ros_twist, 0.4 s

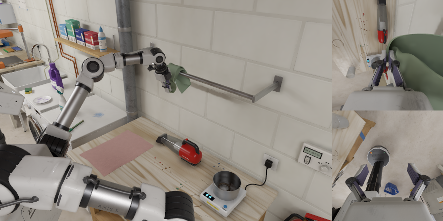R 564 -248 482, 0 0 -100, 0 -100 0, 96. L 551 680 529, 24 24 -94, 68 65 34, 4. Camera 551 -549 1100, -1 87 -50, 100 0 -1

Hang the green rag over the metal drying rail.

right_twist: {linear: {x: 0.000, y: 0.000, z: 0.000}, angular: {x: 0.00, y: 0.00, z: 0.00}}
right_gripper: {position: 0.096}
left_twist: {linear: {x: 0.000, y: 0.002, z: -0.023}, angular: {x: 0.00, y: 0.00, z: 0.00}}
left_gripper: {position: 0.005}
